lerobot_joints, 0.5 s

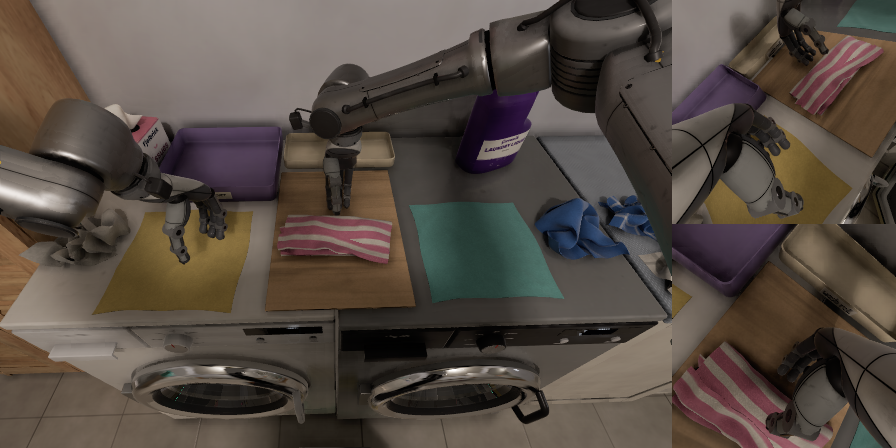R joints 99 30 -103 88 105 -62 70, 617 4 57, -61 0 -79, 79 2 -61, 51, tips 13 17 134, 25 85 135, 7 85 136, -11 86 131. L joints 117 77 -139 142 56 -34 78, 473 231 112, -29 0 -96, -90 34 28, 59, tips 12 -13 135, 25 -88 136, 6 -89 135, -11 -89 131. Torso joints 707. Base. Head 0 49. Camera 134 2 552, 66 0 -76, 0 -100 0
{"right_j1.pos": 98.6, "right_j2.pos": 29.8, "right_j3.pos": -103.1, "right_j4.pos": 88.0, "right_j5.pos": 105.4, "right_j6.pos": -62.1, "right_j7.pos": 70.3, "right_grip.pos": 49, "right_thumb_x.pos": 13.1, "right_thumb_y.pos": 17.5, "right_thumb_z.pos": 134.3, "right_index_x.pos": 24.9, "right_index_y.pos": 85.0, "right_index_z.pos": 135.3, "right_middle_x.pos": 6.6, "right_middle_y.pos": 84.7, "right_middle_z.pos": 135.5, "right_ring_x.pos": -11.2, "right_ring_y.pos": 85.5, "right_ring_z.pos": 131.3, "left_j1.pos": 117.4, "left_j2.pos": 76.9, "left_j3.pos": -138.8, "left_j4.pos": 141.8, "left_j5.pos": 56.4, "left_j6.pos": -34.2, "left_j7.pos": 78.5, "left_grip.pos": 57, "left_thumb_x.pos": 12.4, "left_thumb_y.pos": -13.4, "left_thumb_z.pos": 134.5, "left_index_x.pos": 25.0, "left_index_y.pos": -88.3, "left_index_z.pos": 135.6, "left_middle_x.pos": 6.5, "left_middle_y.pos": -88.6, "left_middle_z.pos": 135.2, "left_ring_x.pos": -11.2, "left_ring_y.pos": -88.9, "left_ring_z.pos": 131.1, "t1.pos": 706.6, "forward.pos": 0.0, "left.pos": 0.0, "turn_left.pos": 0.0, "pan.pos": 0.0, "tilt.pos": 48.8}

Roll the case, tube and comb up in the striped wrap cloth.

{"right_j1.pos": 100.4, "right_j2.pos": 31.9, "right_j3.pos": -104.5, "right_j4.pos": 92.5, "right_j5.pos": 102.1, "right_j6.pos": -59.8, "right_j7.pos": 73.8, "right_grip.pos": 61, "right_thumb_x.pos": 12.1, "right_thumb_y.pos": 11.8, "right_thumb_z.pos": 134.3, "right_index_x.pos": 24.9, "right_index_y.pos": 90.5, "right_index_z.pos": 135.2, "right_middle_x.pos": 6.6, "right_middle_y.pos": 89.9, "right_middle_z.pos": 135.5, "right_ring_x.pos": -11.2, "right_ring_y.pos": 91.3, "right_ring_z.pos": 131.3, "left_j1.pos": 114.4, "left_j2.pos": 75.8, "left_j3.pos": -134.8, "left_j4.pos": 141.2, "left_j5.pos": 54.6, "left_j6.pos": -36.2, "left_j7.pos": 81.5, "left_grip.pos": 63, "left_thumb_x.pos": 11.9, "left_thumb_y.pos": -11.3, "left_thumb_z.pos": 134.0, "left_index_x.pos": 25.0, "left_index_y.pos": -90.9, "left_index_z.pos": 135.6, "left_middle_x.pos": 6.5, "left_middle_y.pos": -90.6, "left_middle_z.pos": 135.2, "left_ring_x.pos": -11.2, "left_ring_y.pos": -91.4, "left_ring_z.pos": 131.1, "t1.pos": 706.4, "forward.pos": 0.0, "left.pos": 0.0, "turn_left.pos": 0.0, "pan.pos": 0.0, "tilt.pos": 48.8}
